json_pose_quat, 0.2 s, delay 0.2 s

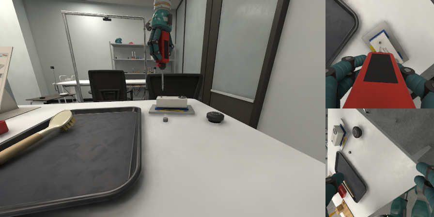R 437 -258 963, 23 60 -77, -27 -72 -64, 109, tips 0 -64 145, 12 63 146, -12 62 147. L 652 232 978, 0 0 -100, 94 -33 0, 35, tips 0 27 145, 12 -26 146, -12 -26 146. Base. Head 22 17. Camera 178 36 920, 88 36 -30, 38 -93 0
{"right": {"position": [0.437, -0.258, 0.963], "rotation": [0.335, -0.925, 0.169, -0.061], "gripper": 0.109, "thumb": [0.000, -0.064, 0.145], "index": [0.012, 0.063, 0.146], "middle": [-0.012, 0.062, 0.147]}, "left": {"position": [0.652, 0.232, 0.978], "rotation": [0.002, -0.816, -0.578, 0.001], "gripper": 0.035, "thumb": [0.000, 0.027, 0.145], "index": [0.012, -0.026, 0.146], "middle": [-0.012, -0.026, 0.146]}, "base": [0.000, 0.000, 0.000], "head": [0.389, 0.300]}

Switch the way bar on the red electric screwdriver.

{"right": {"index": [0.012, 0.063, 0.147]}, "left": {"position": [0.653, 0.234, 0.973], "rotation": [0.000, -0.728, -0.685, 0.001], "gripper": 0.021, "thumb": [0.000, -0.001, 0.134], "index": [0.012, -0.002, 0.137], "middle": [-0.012, -0.002, 0.137]}, "head": [0.390, 0.299]}
